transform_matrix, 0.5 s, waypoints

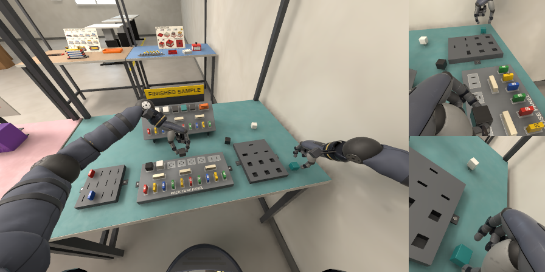R 468 -404 72, 0 0 -100, 100 6 0, 25, tips 15 19 124, 15 75 125, 7 43 74, -10 40 66, -22 39 60. L 497 95 104, -55 -17 -82, -30 95 0, 13, tips 15 -27 124, 15 -64 125, 6 -45 62, -10 -42 56, -22 -42 51. Base. Head 0 45. Camera 131 0 555, 71 0 -71, 0 -100 0
right matrix: -0.063 0.998 0.000 0.468 0.998 0.063 -0.003 -0.404 -0.003 -0.001 -1.000 0.072; gripper: 0.025; thumb: 0.015 0.019 0.124; index: 0.015 0.075 0.125; middle: 0.007 0.043 0.074; ring: -0.010 0.040 0.066; little: -0.022 0.039 0.060
left matrix: -0.782 -0.301 -0.546 0.497 -0.247 0.954 -0.172 0.095 0.572 0.000 -0.820 0.104; gripper: 0.013; thumb: 0.015 -0.027 0.124; index: 0.015 -0.064 0.125; middle: 0.006 -0.045 0.062; ring: -0.010 -0.042 0.056; little: -0.022 -0.042 0.051
base: 0.000 0.000 0.000
head: 0.002 0.786

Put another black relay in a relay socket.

right matrix: -0.063 0.998 -0.001 0.468 0.998 0.063 -0.003 -0.404 -0.003 -0.001 -1.000 0.072; index: 0.015 0.074 0.125; middle: 0.007 0.044 0.074; little: -0.021 0.039 0.060
left matrix: -0.689 -0.193 -0.698 0.489 -0.133 0.981 -0.140 0.105 0.712 -0.004 -0.702 0.073; gripper: 0.000; thumb: 0.016 -0.040 0.120; index: 0.017 -0.051 0.122; middle: 0.006 -0.045 0.063
